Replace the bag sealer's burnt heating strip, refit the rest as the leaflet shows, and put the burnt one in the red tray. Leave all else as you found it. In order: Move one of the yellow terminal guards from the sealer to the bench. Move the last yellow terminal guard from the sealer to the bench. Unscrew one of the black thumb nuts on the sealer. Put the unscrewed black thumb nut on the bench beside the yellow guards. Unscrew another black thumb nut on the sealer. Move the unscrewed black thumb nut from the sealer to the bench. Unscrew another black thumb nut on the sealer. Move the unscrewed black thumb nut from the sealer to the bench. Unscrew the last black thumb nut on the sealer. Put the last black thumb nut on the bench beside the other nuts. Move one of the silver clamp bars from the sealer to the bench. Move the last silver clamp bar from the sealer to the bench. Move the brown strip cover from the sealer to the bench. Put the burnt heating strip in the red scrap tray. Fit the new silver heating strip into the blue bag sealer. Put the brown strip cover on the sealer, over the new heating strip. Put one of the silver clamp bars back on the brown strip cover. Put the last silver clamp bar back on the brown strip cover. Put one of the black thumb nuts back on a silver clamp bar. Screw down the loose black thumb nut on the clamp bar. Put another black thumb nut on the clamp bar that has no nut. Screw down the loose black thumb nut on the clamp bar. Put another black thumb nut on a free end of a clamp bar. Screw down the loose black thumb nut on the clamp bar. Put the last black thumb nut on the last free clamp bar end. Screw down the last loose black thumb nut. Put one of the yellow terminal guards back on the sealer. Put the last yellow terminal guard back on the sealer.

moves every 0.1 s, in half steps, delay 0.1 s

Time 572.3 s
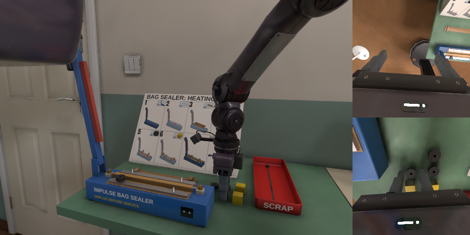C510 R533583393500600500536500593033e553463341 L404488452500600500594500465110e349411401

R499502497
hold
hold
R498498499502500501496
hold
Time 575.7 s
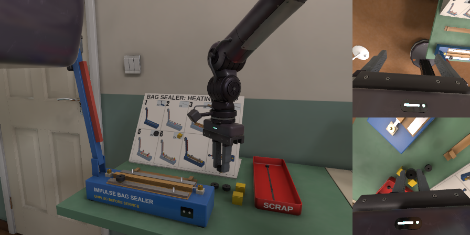C510 R530563393500600500451500587024e557453336 L404488452500600500594500465110e349411401

R490494497500466500500
R490494497500466500500
R489494495500464500500
R489494495500464500500e500504504
R490494497500464500500e502508501
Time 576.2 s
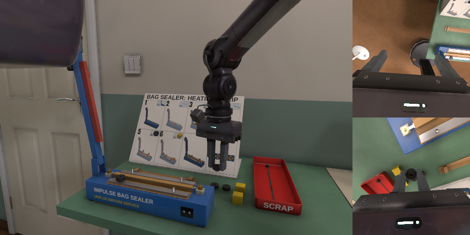C510 R527562392500600500422500562024e556451337 L404488452500600500594500465110e349411401

R491496496500464500500e500502504
R491496496500466500500e498496508
R490494497502466501500e496492509
R488496496500464500500
R488494496500464500500
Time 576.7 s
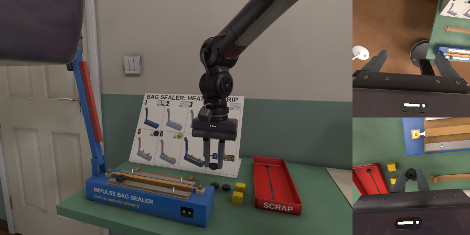C510 R525561392500600500406500535024e556451337 L404488452500600500594500465110e349411401

R489494495500464500500
R491494496500464500500
R490494497500464500500e503510499
R490494497500466500500
R491494496500466500500
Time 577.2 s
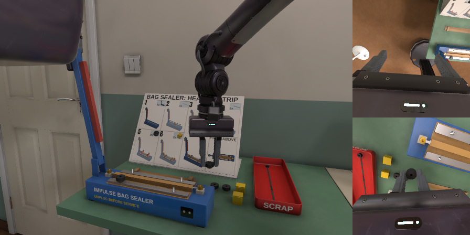C510 R522560391500600500400500497024e556450338 L404488452500600500594500465110e349411401

R490494497502464501500
R489496495500464500500
R489496495500464500500
R488496496500464500500
R488498496500464500500
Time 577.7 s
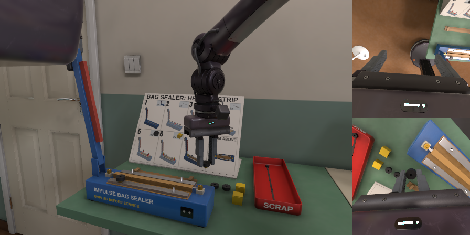C510 R519559390500600500406500466024e556450339 L404488452500600500594500465110e349411401

R488500496500466500500
R487500496500466500500e496506507
R487498496500464500500e497510505
R487498494500464500500
R488498496500466500500
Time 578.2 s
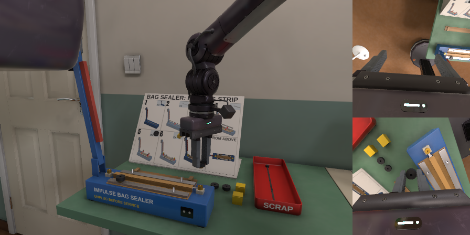C510 R516559390500600500425500433024e555450340 L404488452500600500594500465110e349412401

R488500496500464500500
R487500496500464500500
R487500496500464500500
R489500495500464500500
R489500495500464500500
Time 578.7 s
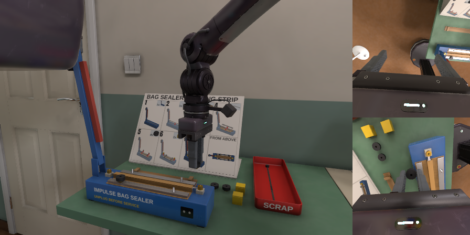C510 R512559389500600500453500412024e554449342 L404488452500600500594500465110e349412401

R487500496500466500500
R487500496500466500500e499508506
R489500495500464500500e500514500
R491500496500464500500
R487498494500464500500
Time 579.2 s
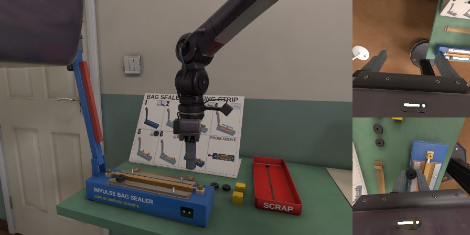C510 R509560388500600499486499401024e553450344 L404489452500600500594500465110e349411401

R486496497502464501500
R488500496500464500500
R488500496500466500500
R488500496500466500500
R489498495500464500500
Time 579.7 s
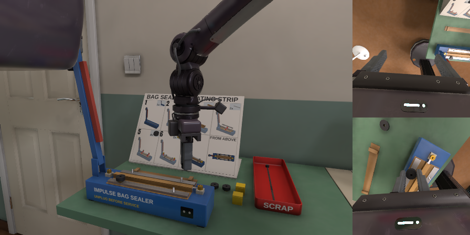C510 R506559388500600500520500402024e552449346 L404488452500600500594500465110e349412401

R489500495500466500500
R488508496500478500500
R488514496
R496514496500498500500
R499512497
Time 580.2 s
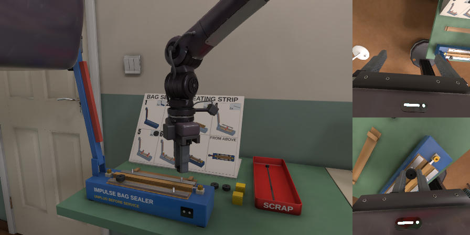C510 R503562387500600499540499408024e550449349 L404488452500600500594500465110e349412401

R499508497
R501504498
hold
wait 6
R499500497
R499502497
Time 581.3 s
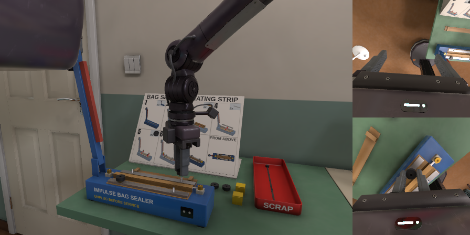C510 R503563387500600499540499409024e550451349 L404488452500600500594500465110e349412401

R502504496
hold
R502502496
hold
hold
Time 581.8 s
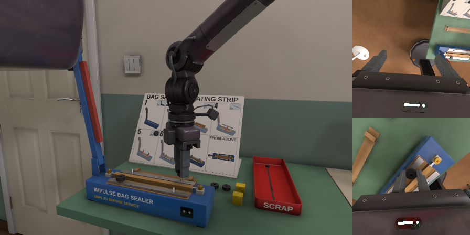C510 R503564387500600500541500409024e550451349 L404488452500600500594500465110e349412401

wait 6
R500500500
hold
hold
R501500498
R501502498
hold
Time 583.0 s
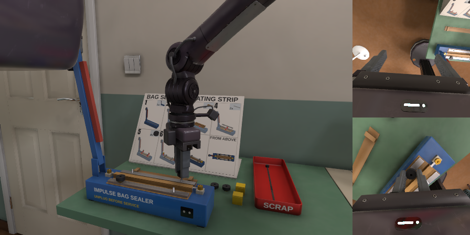C510 R503565387500600500541500409024e550451349 L404488452500600500594500465110e349412401

R501502498
hold
R501502498
R499502497
R499502497
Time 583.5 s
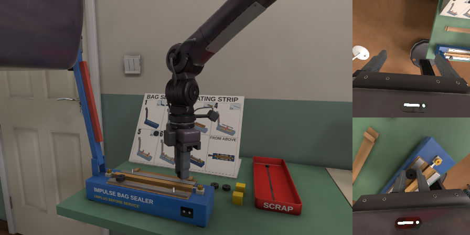C510 R504565387500600499540499409024e550452349 L404488452500600500594500465110e349412401

R499502497
R501502498
R501502498
R500502500
R500502500
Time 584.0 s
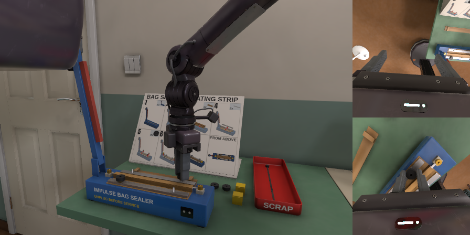C510 R503566387500600499541499409024e550452350 L404488452500600500594500465110e349412401

R501498498
hold
hold
hold
hold
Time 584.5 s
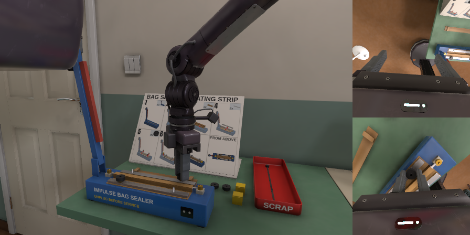C510 R503566387500600499540499409024e550452350 L404488452500600500594500465110e349412401

hold
R500500500500520500500
R500500500500542500500
R500502500502560501500
R501502498502572501500
R501502498500578500500
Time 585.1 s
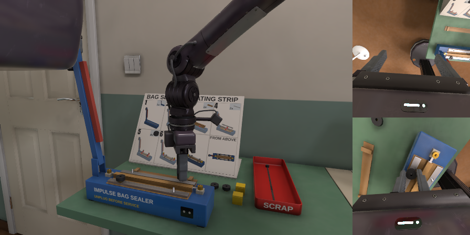C510 R503566387500600499513499401024e550454348 L404488452500600500594500465110e349412401

R501502498500580500500
R501502498501580498500
R501502498501580498500
R501502498500580500500e502512496
R500502500502578501500e502510496
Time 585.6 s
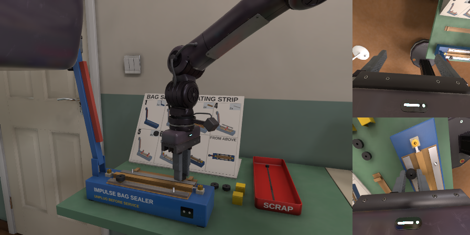C510 R503566387500600499435499424024e552459346 L404488452500600500594500465110e349412401

R500502500503578499500
R500502500500580500500
R500502500500580500500
R500502500500580500500
R500502500500580500500
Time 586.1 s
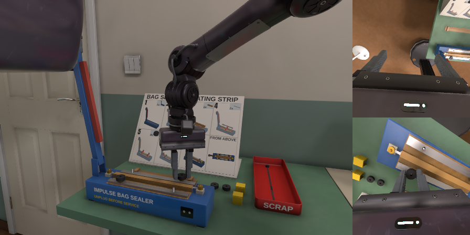C510 R503566387500600500401500489024e552463344 L404488452500600500594500465110e350412401

R499502497501580498500
R500500496500578500500e499508497
R500500496500578500505
R497500496500578500500
R497500496500578500500
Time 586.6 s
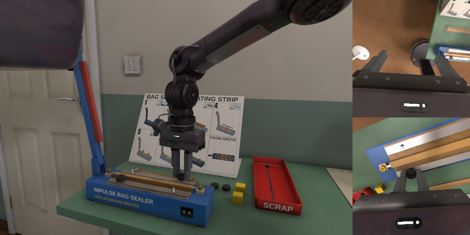C510 R503566388500600500421500561023e553466342 L404488452500600500594500465110e349412401

R497500496500578500500
R497500496500580500500
R496500498500578500500
R496500498500578500500e497508501
R496500498500578500500e496506503
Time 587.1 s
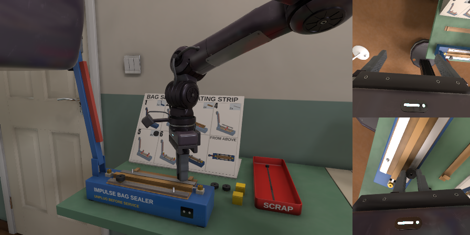C510 R504567387500600500485500599022e553470340 L404488452500600500594500465110e349412401

R496500498500578500500e497510501
R496500498500578500500e498512499
R496500500500578500500
R497500501500578500500
R497500501502580501500
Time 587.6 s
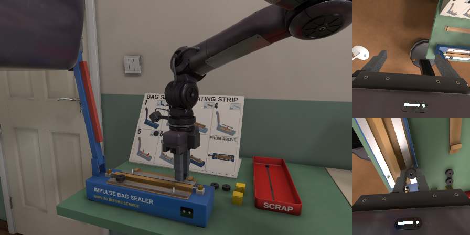C510 R504567387501600500557500582022e553472339 L404488452500600500594500465110e349412401

R497500501502580501500e498496504
R497500501500578500500e498490508
R497500501500578500500e498500504
R499500502502576501500e498508499
R499500502502564501500
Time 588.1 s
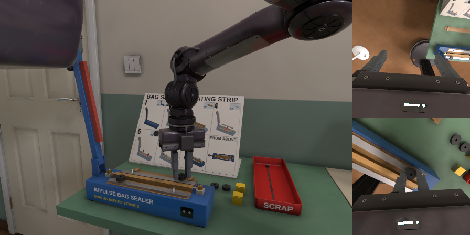C510 R504567387500600499598500520022e552473339 L404488452500600500594500465110e349412401

R499500502502550501500
R499500502502528501500
hold
hold
R501496503
R501494503e500488509
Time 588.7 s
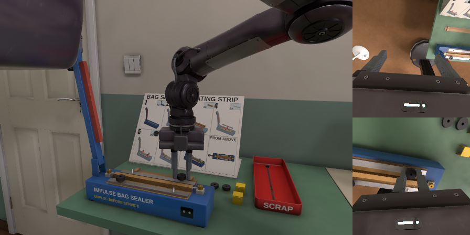C510 R503567387500600499599500490022e553474338 L404488452500600500594500465110e349412401

R499494502501500498500
hold
hold
hold
hold
R499498497500500500500
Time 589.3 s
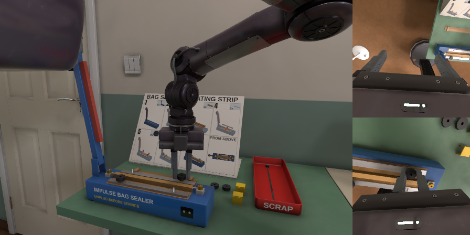C510 R503567387500600499599500489022e553473339 L404488452500600500594500465110e349412401

hold
hold
hold
R499498497500500500514
R499498497500500500510
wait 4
R500498500502490501500
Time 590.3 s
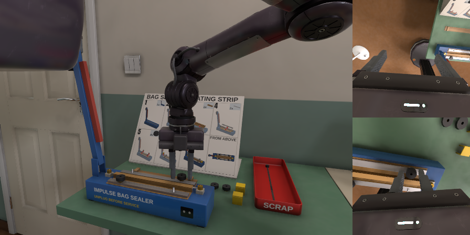C510 R503566387500600499599500489032e553473339 L404488452500600500594500465110e349412401

R501496503502464501500
R501496503500438500500
R500498500500416500500
R499500497500404500500e499484511
R499498497500400500500
